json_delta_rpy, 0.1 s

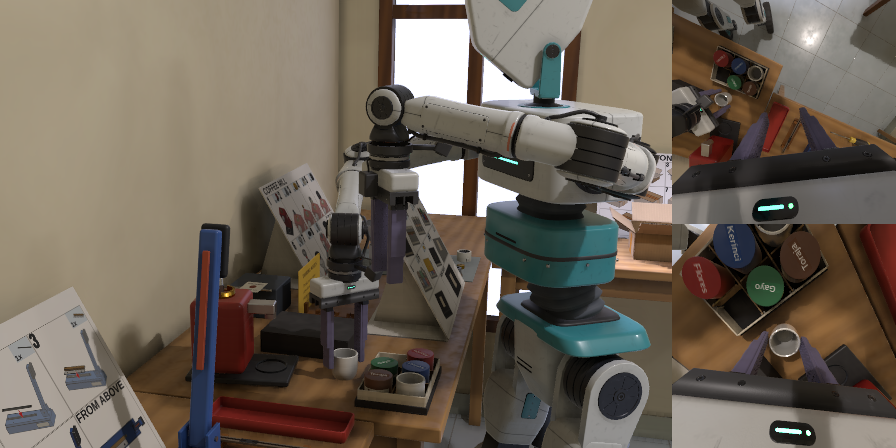R 482 10 837, 0 0 -100, 97 23 0, 58. L 492 257 1089, 0 0 -100, 0 100 0, 58. Base. Camera 935 1407 1457, -29 -93 -23, -96 30 1

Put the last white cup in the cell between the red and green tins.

{"right": {"position": {"x": 0.2, "y": -0.1, "z": 2.1}}}
